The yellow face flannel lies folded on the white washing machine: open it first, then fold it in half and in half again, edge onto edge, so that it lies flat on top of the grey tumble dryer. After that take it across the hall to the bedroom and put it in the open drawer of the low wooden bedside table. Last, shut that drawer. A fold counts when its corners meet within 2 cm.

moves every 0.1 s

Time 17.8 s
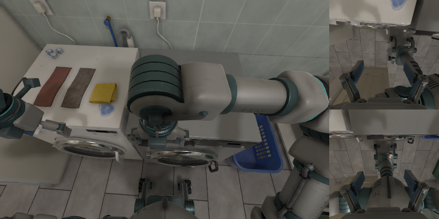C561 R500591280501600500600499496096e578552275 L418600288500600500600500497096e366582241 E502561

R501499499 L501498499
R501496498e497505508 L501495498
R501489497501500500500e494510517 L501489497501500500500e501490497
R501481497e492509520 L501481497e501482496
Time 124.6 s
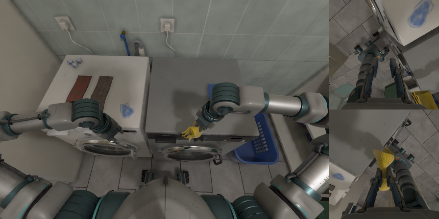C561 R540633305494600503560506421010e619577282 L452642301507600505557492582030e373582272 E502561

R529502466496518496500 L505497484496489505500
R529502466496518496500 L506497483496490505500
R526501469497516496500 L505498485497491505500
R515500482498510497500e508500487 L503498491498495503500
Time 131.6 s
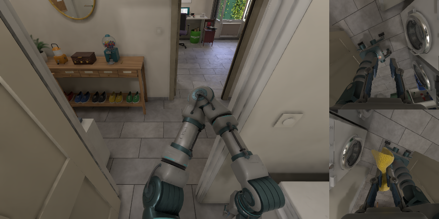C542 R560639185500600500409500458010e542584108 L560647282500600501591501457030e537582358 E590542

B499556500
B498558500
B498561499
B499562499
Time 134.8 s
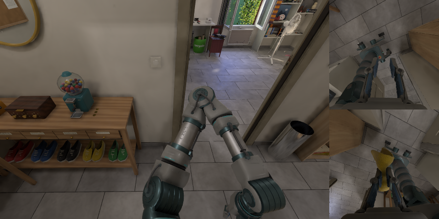C542 R560639184500600500409500458010e541584106 L560647281500600500591500457030e537582356 E590542

B499556499
B499553499
B499550500
B499547500
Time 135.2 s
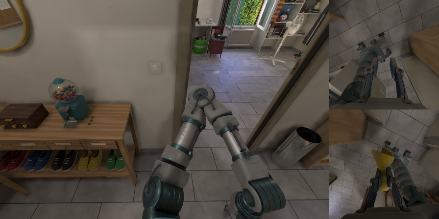C542 R560639184500600500409500458010e541584105 L560647281500600500591500457030e537582356 E590542

B499545500
B499542500
B499539500
B499535499
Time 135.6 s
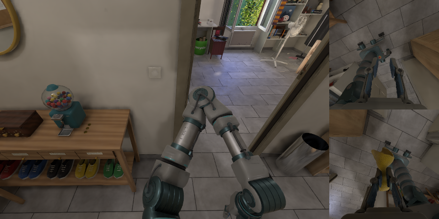C542 R560639184500600500409500458010e541584105 L560647281500600500590500457030e537582356 E590542

B499531499
B499528500
B499525500
B500521500
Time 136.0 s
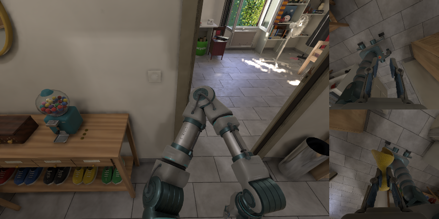C542 R560639183500600500409500458010e541584105 L560647281500600500591500457030e538582356 E590542

B500517500
B500514500
B499510500
B500506500
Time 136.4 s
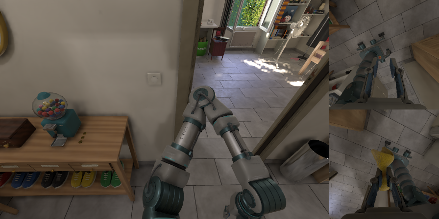C542 R560639183500600500409500458010e541584105 L560647281500600500591500457030e538582355 E590542

hold
hold
hold
hold
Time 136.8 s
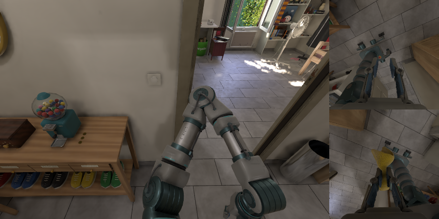C542 R560639184500600500409500458010e541584106 L560647281500600500590501457030e538582356 E590542

hold
hold
hold
hold
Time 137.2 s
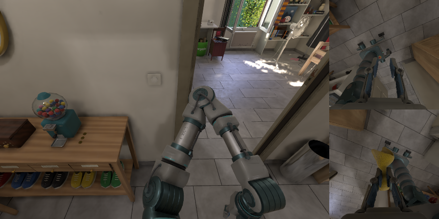C542 R560639184500600500409500458010e541584106 L560647281500600500590500457030e537582357 E590542

hold
B503503500
B510507500
B517513500
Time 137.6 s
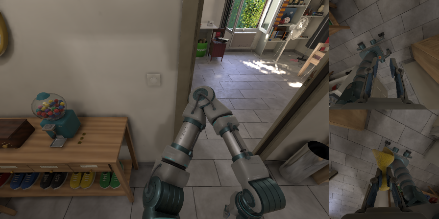C542 R560639185500600501409500458010e541584107 L560647282500600501590500457030e538582357 E590542

B524520500
B531526500
B538530501
B543534501
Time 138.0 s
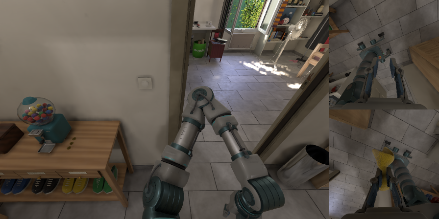C542 R560639185500600500409500458010e540583107 L560647283500600500591500458030e535583357 E590542

B547537501
B551540500
B553541500
B554543501
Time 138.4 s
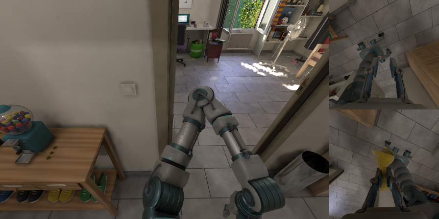C542 R560639185500600500409500458010e539584105 L560647282500600500590501457030e534582355 E590542

B555543501
B554543501
B552542501
B550540501
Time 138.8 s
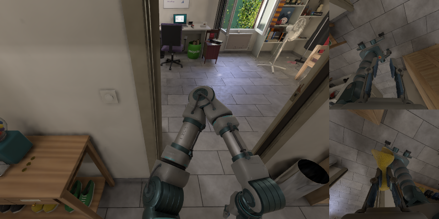C542 R560639184500600500409500458010e538584104 L559647281500600500591501457030e534582354 E590542

B546536500
B542533500
B536528500
B530523501
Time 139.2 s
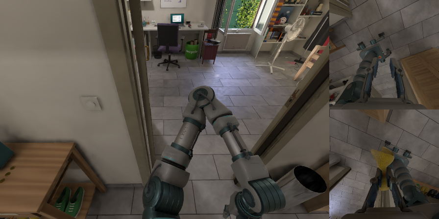C542 R559639183499600500409499458010e539584103 L559647280499600500591500458030e535582354 E590542

B523518501
B515513500
B507506500
hold
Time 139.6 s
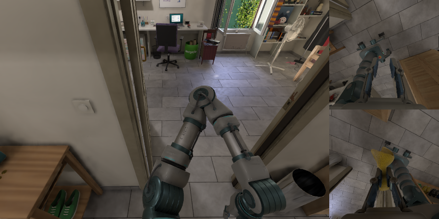C542 R559639183500600500409499458010e540584104 L559647280499600500591500458030e537581354 E590542

B501501500
B502501500
B502502500
B503503500
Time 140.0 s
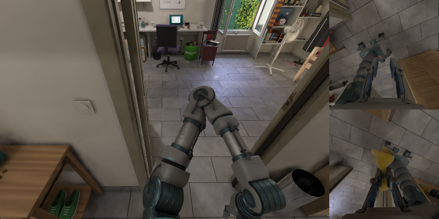C542 R560639184500600500409500458010e541584106 L559647281500600501590501457030e537582357 E590542

B504504500
B505504500
B505504500
B506505500
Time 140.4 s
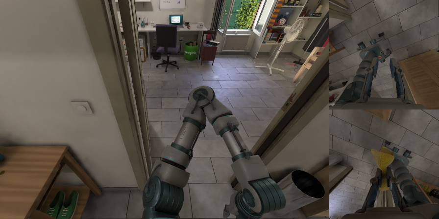C542 R560639184500600500409500458010e541584106 L560647281500600500590500457030e537582356 E590542

B507505500
B507505500
B507506500
B508506500
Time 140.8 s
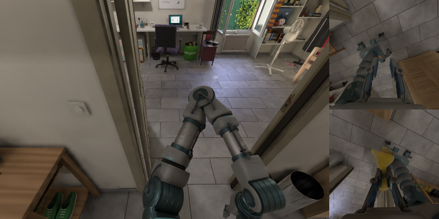C542 R560639184500600500409500458010e541584106 L560647281500600500591501457030e537582357 E590542

B508506500
B508507500
B509507500
B509507500
